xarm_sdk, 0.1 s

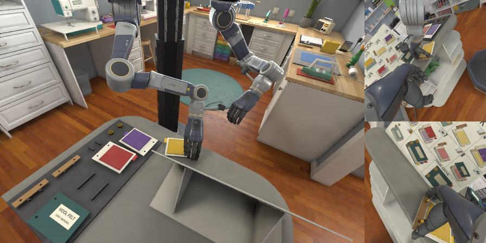R 485 27 22, 0 0 -100, 96 -29 0, 96, tips 15 -14 122, 21 104 125, 4 106 125, -13 101 122, -28 101 104. L 404 231 104, 0 0 -100, -37 93 0, 41, tips 15 -19 124, 21 -75 125, 4 -74 125, -12 -75 121, -28 -76 109. Base. Camera 901 -167 597, -70 20 -69, 21 97 7
right.set_servo_cartesian([484.8, 26.6, 21.5, -179.9, -0.3, 73.4])
right.set_gripper_position(850)
right.move_thumb(14.8, -13.7, 122.4)
right.move_index(21.3, 104.2, 124.7)
right.move_middle(3.8, 105.6, 125.3)
right.move_ring(-12.8, 101.2, 121.6)
right.move_little(-27.7, 100.9, 104.1)
left.set_servo_cartesian([404.2, 230.9, 103.9, -179.8, 0.1, -158.3])
left.set_gripper_position(360)
left.move_thumb(15.4, -18.9, 124.3)
left.move_index(20.8, -74.6, 125.2)
left.move_middle(3.8, -74.4, 125.0)
left.move_ring(-12.3, -74.7, 121.2)
left.move_little(-27.9, -76.4, 108.9)
base.move(0.0, 0.0, 0.0)

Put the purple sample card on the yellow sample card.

right.set_servo_cartesian([484.7, 24.5, 48.9, -179.9, -0.2, 73.3])
right.move_thumb(14.7, -13.7, 122.9)
right.move_index(21.3, 105.3, 124.4)
right.move_middle(3.8, 106.6, 125.3)
right.move_ring(-12.8, 107.2, 121.6)
right.move_little(-27.7, 103.9, 102.1)
left.set_servo_cartesian([404.1, 230.8, 104.0, -179.9, 0.2, -158.3])
left.set_gripper_position(355)
left.move_thumb(15.5, -19.0, 124.3)
left.move_index(20.8, -74.5, 124.9)
left.move_middle(3.8, -74.3, 124.9)
left.move_little(-28.3, -75.9, 109.4)
base.move(0.1, 0.0, 0.0)
